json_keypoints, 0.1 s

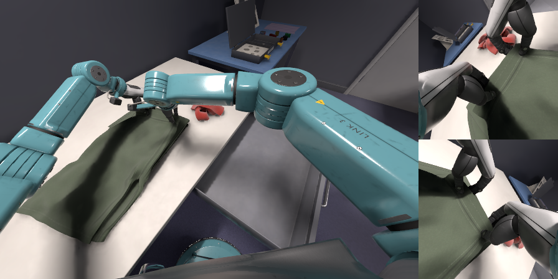R 609 79 865, -2 1 -100, 100 -8 -2, 0, tips 17 42 122, 22 58 125, 4 57 124. L 670 182 864, -2 1 -100, -68 73 2, 2, tips 16 -41 123, 21 -58 125, 4 -58 124. Base. Head -8 52. Camera 182 -10 1260, 61 -8 -79, -14 -99 0
{"right": {"points": [611.5, 78.3, 985.1, 598.7, 79.8, 865.4, 619.1, 78.1, 864.9], "thumb": [16.6, 42.0, 122.0], "index": [21.7, 58.4, 125.3], "middle": [4.3, 56.7, 124.3]}, "left": {"points": [672.5, 180.9, 984.0, 663.0, 190.2, 864.2, 677.8, 174.2, 863.8], "thumb": [15.5, -41.1, 122.6], "index": [20.5, -58.3, 125.3], "middle": [4.1, -57.6, 124.0]}, "base": [0.0, 0.0, 0.000], "head": [-0.138, 0.908]}

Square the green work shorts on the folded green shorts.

{"right": {"points": [608.1, 76.5, 995.0, 604.4, 73.6, 874.7, 624.3, 71.7, 875.7], "thumb": [17.1, 53.2, 117.7], "index": [20.4, 45.0, 120.2], "middle": [4.9, 52.8, 122.4]}, "left": {"points": [673.5, 182.4, 994.8, 672.4, 185.8, 874.5, 685.8, 171.0, 875.6], "thumb": [17.5, -55.0, 117.5], "index": [19.9, -45.9, 121.0], "middle": [4.3, -53.5, 122.1]}, "base": [0.1, -0.1, 0.000]}
